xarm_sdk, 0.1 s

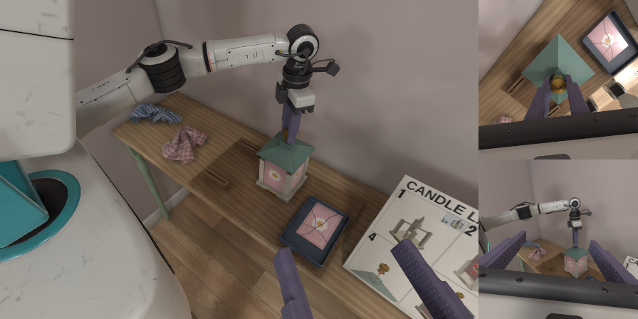R 278 -243 1265, 55 83 -7, 80 -55 -23, 128. L 602 68 1031, 0 0 -100, -48 -88 0, 29. Base. Camera 140 -243 1519, 44 51 -74, 73 -68 -4
right.set_servo_cartesian([278.5, -242.9, 1265.3, -106.8, -76.1, -17.2])
right.set_gripper_position(850)
left.set_servo_cartesian([602.0, 67.5, 1031.1, 179.9, 0.0, -28.9])
left.set_gripper_position(192)
base.move(0.0, 0.0, 0.0)

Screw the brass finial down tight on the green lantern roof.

right.set_servo_cartesian([278.3, -242.4, 1265.5, -106.9, -76.1, -17.1])
left.set_servo_cartesian([601.3, 68.9, 1030.1, 179.9, -0.1, -55.9])
left.set_gripper_position(152)
base.move(-0.2, 0.0, 0.0)
